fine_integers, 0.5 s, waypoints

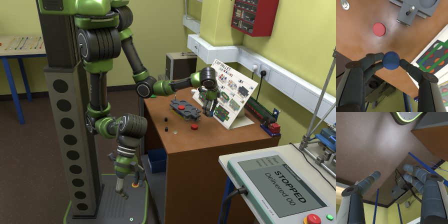R 207 -467 116, 16 0 -99, 55 83 9, 50, tips 0 -34 146, 12 33 146, -12 33 146. L 574 99 108, -1 -3 -100, 64 77 -3, 31, tips 0 24 145, 12 -25 146, -12 -25 146. Base. Camera 294 -1140 826, 4 86 -50, 100 -2 4
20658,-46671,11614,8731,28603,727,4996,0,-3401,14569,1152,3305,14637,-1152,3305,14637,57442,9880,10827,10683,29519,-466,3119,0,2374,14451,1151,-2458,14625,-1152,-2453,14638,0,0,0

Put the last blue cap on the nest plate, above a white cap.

20669,-46673,11612,8728,28598,700,4994,0,-3386,14593,1151,3340,14642,-1151,3340,14642,47730,19379,11372,7278,30652,-446,1630,0,989,14031,1151,-1355,14324,-1151,-1164,14285,-4,-1,-2
